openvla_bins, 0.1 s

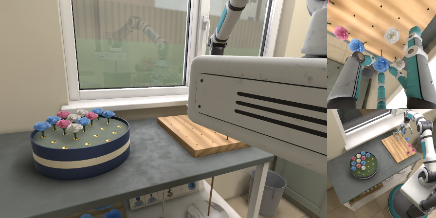R 239 -68 952, -6 97 22, 6 -22 97, 39, tips 0 -27 146, 96 -31 143, 16 22 146, -16 22 146, -93 -30 143. Base. Camera 347, 3 -96 -28

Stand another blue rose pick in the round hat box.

128 116 125 128 128 128 39 128 128 128 128 128 128 128 128 128 128 128 128 128 128 128 128 128 128
